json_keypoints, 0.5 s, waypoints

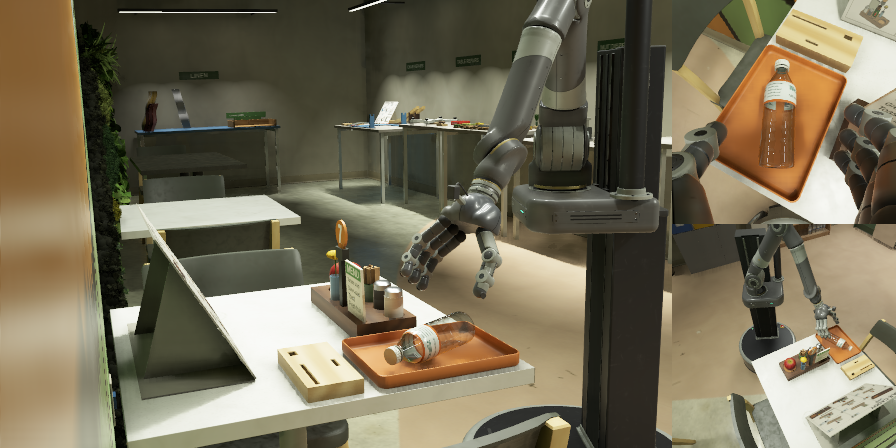R 375 479 862, 41 46 -79, 74 -67 0, 128, tips 0 -77 176, 30 74 178, 0 74 179, -30 74 178. Base. Camera 482 1778 1214, 7 -98 -18, -100 -7 -3
{"arm": {"points": [325.4, 423.9, 956.5, 320.5, 528.6, 862.3, 429.7, 429.0, 861.8], "thumb": [0.0, -76.6, 176.3], "index": [30.3, 74.1, 178.3], "middle": [0.0, 74.5, 178.6], "ring": [-30.3, 73.8, 178.4]}, "base": [0.0, 0.0, 0.000]}

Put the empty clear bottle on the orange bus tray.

{"arm": {"points": [308.3, 398.4, 990.1, 308.0, 507.6, 901.1, 416.5, 407.5, 900.4], "thumb": [0.0, -76.5, 176.0], "index": [30.3, 73.8, 178.1], "middle": [0.0, 74.8, 178.5], "ring": [-30.3, 73.8, 178.1]}, "base": [0.0, 0.0, -0.001]}
